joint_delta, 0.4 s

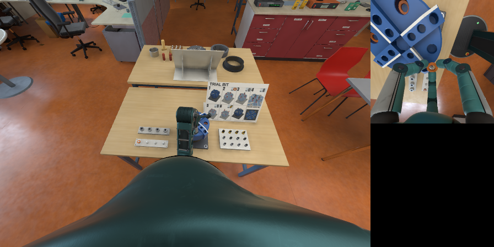R joints 7 12 128 -14 -102 -166, 441 -66 222, 0 1 -100, -88 47 0, 19, tips 0 -18 152, 16 9 152, -15 9 152. Torso joints 726. Camera 98 -7 846, 53 -5 -85, -9 -100 0

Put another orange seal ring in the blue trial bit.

R546488480524537477485t500505498i494495496m505496497
